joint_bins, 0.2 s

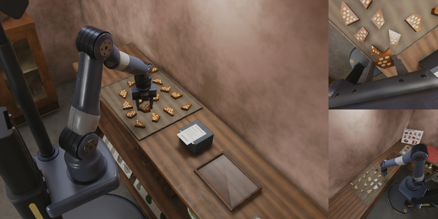R joints -26 30 101 1 49 -46, 411 175 133, 0 1 -100, 95 -31 0, 50. Torso joints 497. Base. Camera -22 -787 1130, 35 63 -69, 87 -49 0

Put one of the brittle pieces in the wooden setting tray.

151 125 132 127 127 125 106 128 128 128 128
